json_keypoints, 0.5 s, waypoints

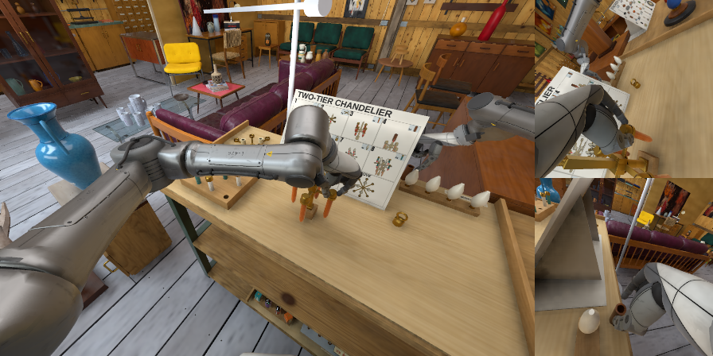R 733 -491 878, -13 23 -96, 87 50 0, 21, tips 14 24 134, 16 77 136, 6 47 80, -11 43 71. L 520 -160 939, 14 3 -99, -25 97 -1, 10, tips 15 -32 134, 17 -67 136, 7 -48 68, -11 -47 60. Base. Camera 139 1 1335, 74 3 -68, 4 -100 0
{"right": {"points": [748.8, -518.3, 993.5, 715.0, -500.8, 877.8, 750.9, -480.3, 877.9], "thumb": [14.2, 24.4, 134.3], "index": [16.3, 77.3, 135.7], "middle": [6.3, 46.6, 79.7], "ring": [-10.6, 43.4, 71.1]}, "left": {"points": [502.4, -163.9, 1058.1, 515.9, -146.1, 939.3, 523.3, -174.7, 939.5], "thumb": [15.5, -31.7, 133.9], "index": [17.2, -66.6, 135.7], "middle": [6.9, -48.3, 67.8], "ring": [-10.8, -46.6, 60.3]}, "base": [0.0, 0.0, 0.000]}

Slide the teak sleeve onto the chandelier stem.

{"right": {"points": [748.4, -519.1, 980.3, 724.2, -496.6, 864.6, 741.6, -486.7, 864.6], "thumb": [16.0, 35.9, 133.6], "index": [17.0, 64.0, 134.7], "middle": [6.2, 46.8, 80.0], "ring": [-10.6, 43.3, 71.2]}, "left": {"points": [502.3, -163.8, 1058.3, 514.6, -141.6, 939.4, 524.4, -179.0, 939.7], "thumb": [14.4, -24.6, 133.7], "index": [16.7, -74.9, 135.2], "middle": [6.9, -48.3, 69.3], "ring": [-10.8, -45.6, 62.8]}}
